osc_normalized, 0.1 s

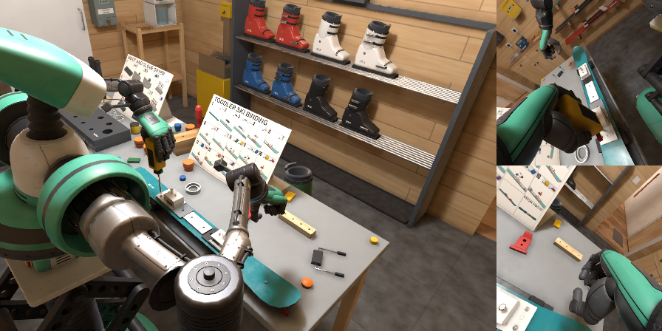R 430 -298 176, 1 1 -100, 100 1 1, 7, tips 17 31 106, 18 63 107, 7 44 74, -10 40 66, -21 39 60. L 346 97 224, 1 -3 -100, -11 99 -3, 36, tips 15 -21 124, 23 -72 125, 5 -71 126, -12 -62 120, -28 -68 109. Base. Camera -128 -750 817, 61 57 -55, 71 -71 5

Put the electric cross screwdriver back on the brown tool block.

[0.000, 0.000, 0.000, 0.000, 0.000, 0.000, 0.86, 0.000, 0.000, 0.000, 0.000, 0.000, 0.000, 0.000, 0.000, 0.000, 0.000, 0.000, 0.000, 0.000, 0.000, 0.000, 0.025, 0.025, 0.029, 0.000, 0.001, 0.056, 0.57, 0.000, 0.000, 0.000, 0.000, 0.000, 0.000, -0.007, 0.001, 0.004, 0.000, 0.000, 0.000, 0.000, 0.000, 0.000, 0.000, 0.000, 0.000]
